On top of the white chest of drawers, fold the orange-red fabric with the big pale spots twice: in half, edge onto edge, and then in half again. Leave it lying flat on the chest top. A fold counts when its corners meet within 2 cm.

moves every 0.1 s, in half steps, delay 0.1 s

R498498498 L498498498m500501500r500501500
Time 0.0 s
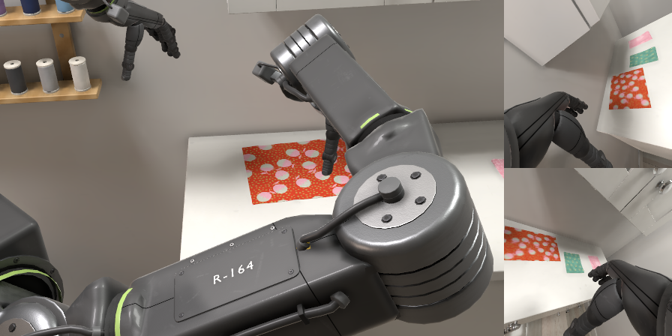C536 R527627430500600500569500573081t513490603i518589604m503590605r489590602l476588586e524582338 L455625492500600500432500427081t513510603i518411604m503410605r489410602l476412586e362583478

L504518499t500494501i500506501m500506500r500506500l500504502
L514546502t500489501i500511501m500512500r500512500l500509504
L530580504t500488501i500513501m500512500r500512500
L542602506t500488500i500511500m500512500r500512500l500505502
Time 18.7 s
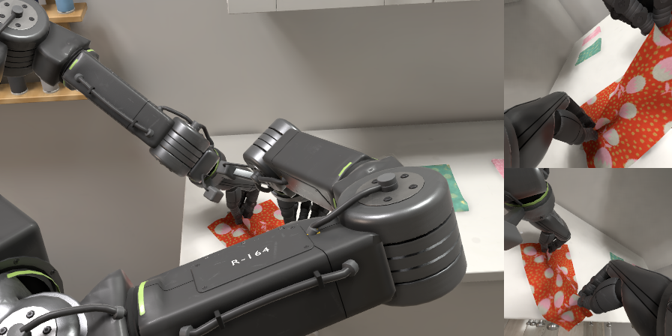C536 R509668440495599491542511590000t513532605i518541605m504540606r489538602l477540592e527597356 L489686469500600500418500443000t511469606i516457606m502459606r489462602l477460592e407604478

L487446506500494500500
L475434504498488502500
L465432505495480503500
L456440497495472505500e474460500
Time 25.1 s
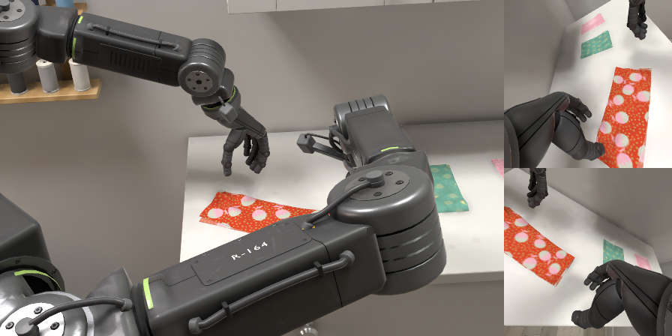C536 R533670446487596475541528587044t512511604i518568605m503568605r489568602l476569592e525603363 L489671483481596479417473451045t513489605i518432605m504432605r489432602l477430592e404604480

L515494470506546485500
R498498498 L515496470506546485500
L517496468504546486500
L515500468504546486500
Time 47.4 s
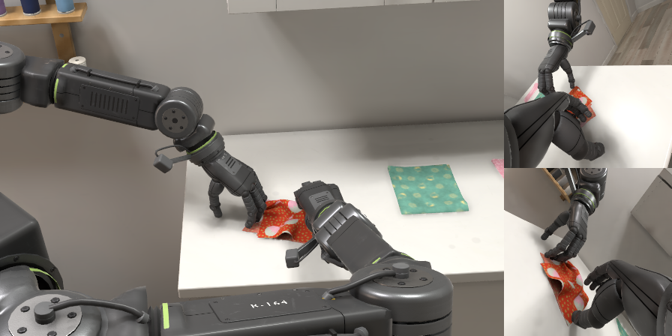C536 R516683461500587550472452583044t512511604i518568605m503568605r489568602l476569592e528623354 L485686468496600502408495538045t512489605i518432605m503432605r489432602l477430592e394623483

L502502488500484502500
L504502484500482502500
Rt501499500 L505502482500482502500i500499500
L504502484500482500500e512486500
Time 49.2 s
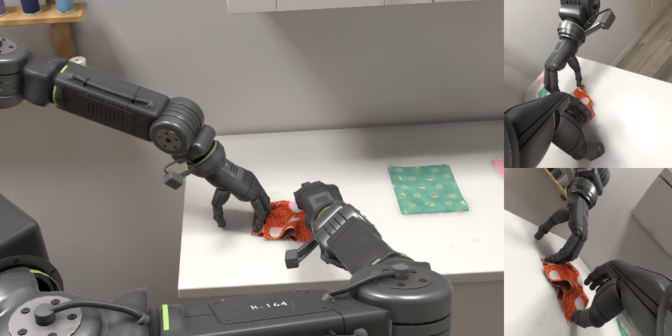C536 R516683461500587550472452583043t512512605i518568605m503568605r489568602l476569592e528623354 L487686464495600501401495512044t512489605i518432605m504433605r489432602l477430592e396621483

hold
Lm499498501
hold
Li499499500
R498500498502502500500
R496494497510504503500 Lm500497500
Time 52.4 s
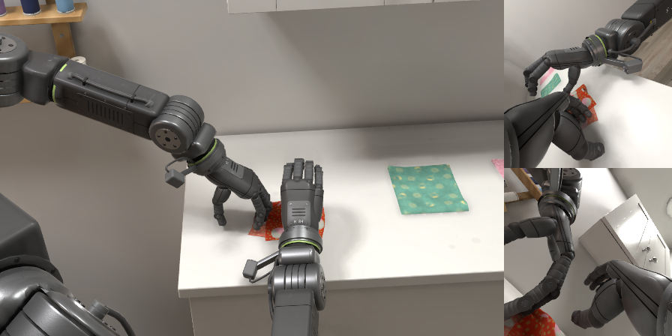C536 R511671469512533594497406534044t512511604i518568605m503568605r489568602l476569592e495677347 L487684464495600500401495510045t512489605i518432605m503432605r489432602l477430592e396620483

L498486498
hold
hold
hold
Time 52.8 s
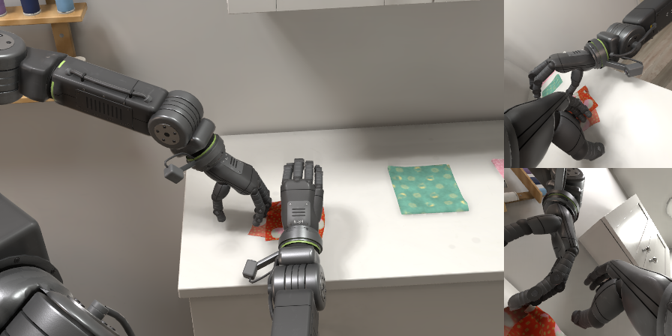C536 R511671469512533594497406534044t512511604i518568605m503568605r489568602l476569592e495677347 L487682464495600500401495510045t512489605i518432605m503432605r489432602l477430592e395619483

L500498498
hold
R506496489498500500500 L500492498
R518492472496498499500 L498480498
R531488452492496499500 L508468499
R542486433488496498500 L524460502498502500500
R546490422486496498500 L550462503496504499500e544484488
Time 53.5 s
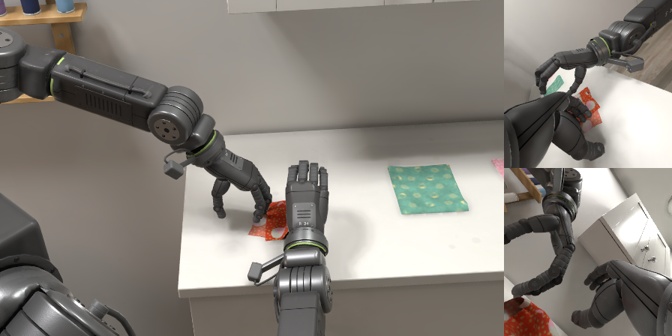C536 R513670465512535593496407536044t512511604i518568605m503568605r489568602l476569592e499675343 L488680464495600500401495510045t512489605i518432605m503432605r489432602l477430592e395618483

R547494416486494498500 L574470505494504499500
R543500415486494498500 L592480504494504497500
R539506415486494496500 L599492501494504497500
R532510420488496498500 L601504499495506495500
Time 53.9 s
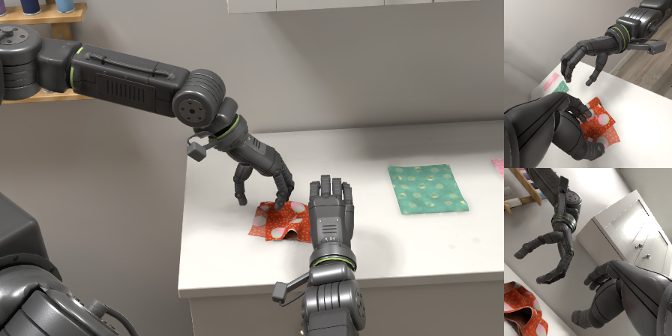C536 R521669452510543590494410543044t512511604i518568605m503568605r489568602l476569592e508667329 L499674464495600497401496512045t512489605i518432605m503432605r489432602l477430592e405616480

R523512429490496499500 L600514497495506495500
R514510449492496499500 L590524495495504495500
R506506471 L572532494497502495500
L547528497499502496500
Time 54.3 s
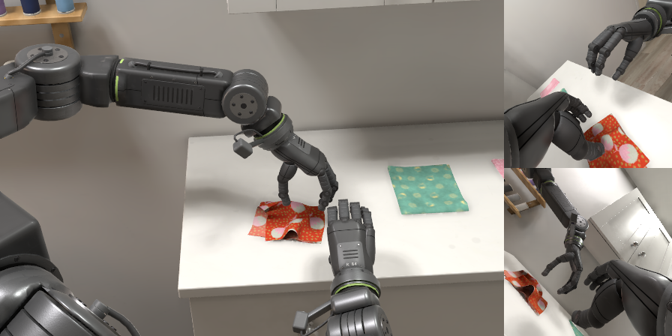C536 R526671439508548587492413549044t512511604i518568605m503568605r489568602l476569592e512659318 L516676464496600493401498516045t512489605i518432605m503432605r489432602l477430592e421622471

R496498497 L524518500
L506508501500500498500
hold
hold
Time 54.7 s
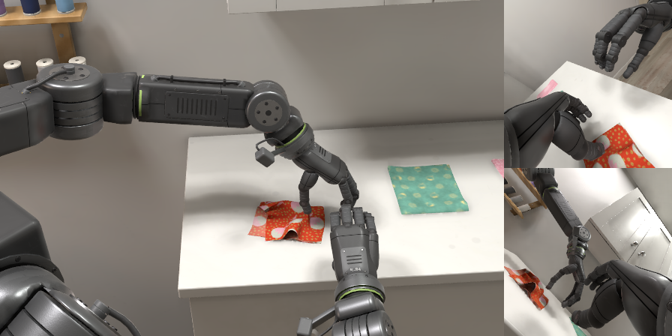C536 R526671438508549587492414550044t512511604i518568605m503568605r489568602l476569592e513658316 L523680464498600492401499517045t512489605i518432605m503432605r489432602l477430592e427625465

hold
L499514496
L497530493
L491534495
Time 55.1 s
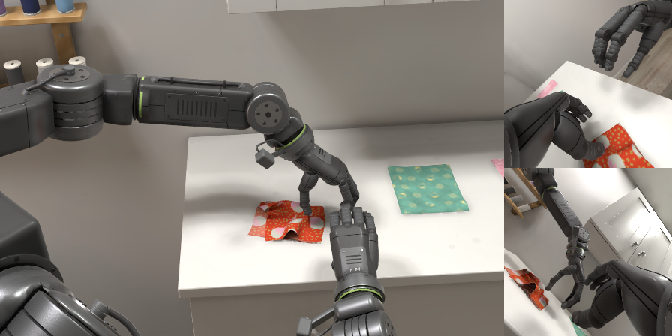C536 R526671438508549587492414550044t512511604i518568605m503568605r489568602l476569592e513658316 L523681463498600492401499516045t512489605i518432605m503432605r489432602l477430592e427625465

L484526498
L482514501
L484508502
L488506500
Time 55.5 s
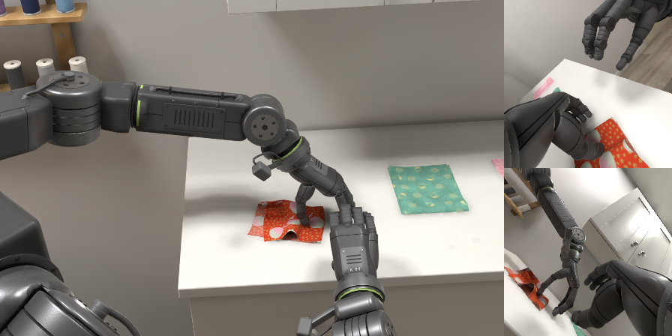C536 R526671438508549587492414550044t512511604i518568605m503568605r489568602l476569592e513658316 L521685463498600492401499516045t512489605i518432605m503432605r489432602l477430592e426628465

L492506499
hold
L496504499
Lm501501500
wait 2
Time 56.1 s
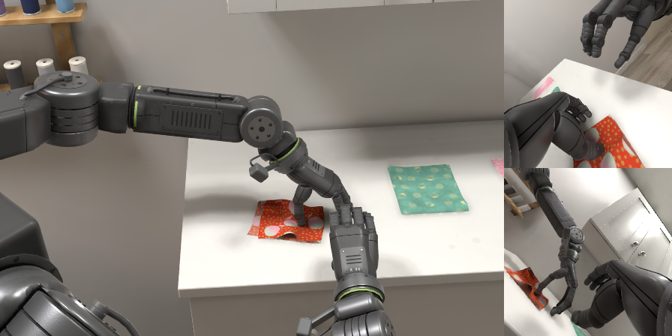C536 R526671438508549587492414550044t512511604i518568605m503568605r489568602l476569592e513658317 L520686463498600493401499516044t512489605i518432605m503432605r489432602l477430592e425629466

L492504499t500495500i500505500m500505500r500505500l500505500
L490504501
L488504500i500505500r500505500l500505500
L488504500t500496500i500505500m500504500r500505500l500505500
L488504500t500496500i500506500m500504500r500505500l500505500
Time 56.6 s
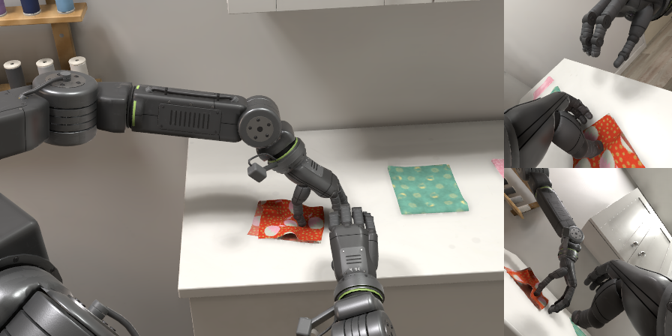C536 R526671438508549587492414550044t512511604i518568605m503568605r489568602l476569592e513658317 L519686463498600493401499516035t512485604i518437606m503437605r489437602l477436592e424629467

L488504500t500496500i500506500m500504500r500505500l500505500
L488504502t501496500i500506500m500504500r500505500l500505500e493496507
L488502502t501496500i500506500m500504500r500504500l500505500
L488502500i500506500m500504501r500504500l500505500
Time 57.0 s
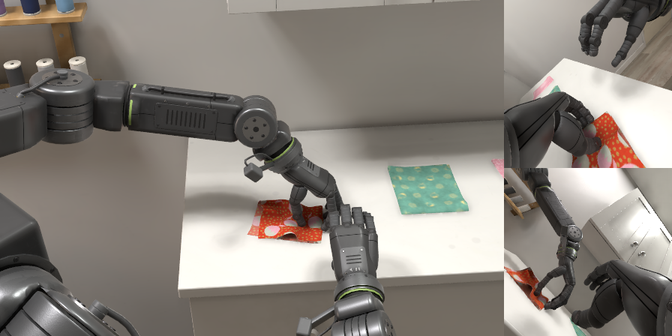C536 R526671438508549587492414550044t512511604i518568605m503568605r489568602l476569592e513658317 L518686463498600493401499516025t512480604i518444606m503441605r489443602l477442592e423628468

L488502500t500497501i500506500m500504501r500505500l500505500
L488502500t500497500i500506499m500505500l500505500
L488504500t500496500i500507500m500505500r500505500l500505500
L488504500t500495500i500506500m500505500r500505500l500505500
